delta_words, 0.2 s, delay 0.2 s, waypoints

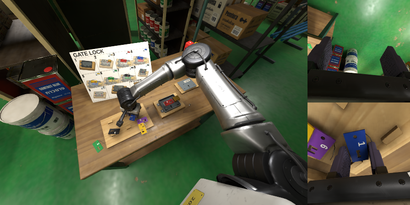R -120 553 267, 1 100 4, -97 0 23, 37. L -328 136 -487, 0 100 0, -77 0 -64, 94. Base. Head -39 58. Camera 580, 0 85 53, 100 0 0

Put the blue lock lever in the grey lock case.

R up 1 cw 1 close 19 L right 0 B500500500
